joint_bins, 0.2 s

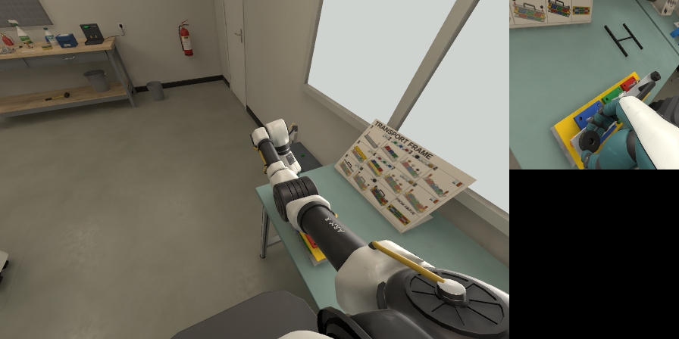R joints 53 8 38 -9 -112 147, 536 -369 950, 19 8 -98, -90 -39 -21, 24, tips 14 27 124, 24 67 125, 6 65 125, -10 43 56, -22 42 51. Torso joints 453. Base. Head -22 45. Camera 68 -33 1558, 65 -26 -71, -37 -93 0

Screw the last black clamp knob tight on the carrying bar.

127 128 131 129 127 126 23 126 121 130 128 130 129 128 130 129 128 128 128 128 128 128 128 128 128 128 128 128
